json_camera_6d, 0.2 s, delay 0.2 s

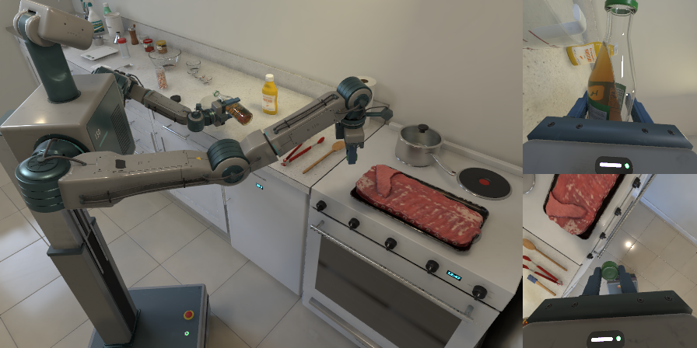R 261 -54 1042, 14 71 70, -4 71 -71, 30. L -112 -303 1603, 79 -40 48, 13 -65 -75, 65. Camera 1854, -3 -77 -64
{"right": {"position": [0.261, -0.054, 1.042], "rotation": [0.990, -0.073, -0.122, -0.036, 0.705, -0.708], "gripper": 0.030}, "left": {"position": [-0.112, -0.303, 1.603], "rotation": [-0.605, -0.653, 0.455, 0.132, -0.646, -0.752], "gripper": 0.065}}

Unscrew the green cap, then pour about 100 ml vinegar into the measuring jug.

{"right": {"position": [0.261, -0.054, 1.042], "rotation": [0.990, -0.073, -0.123, -0.036, 0.706, -0.707], "gripper": 0.001}, "left": {"position": [-0.113, -0.314, 1.594], "rotation": [-0.617, -0.559, 0.554, 0.037, -0.724, -0.689], "gripper": 0.055}}
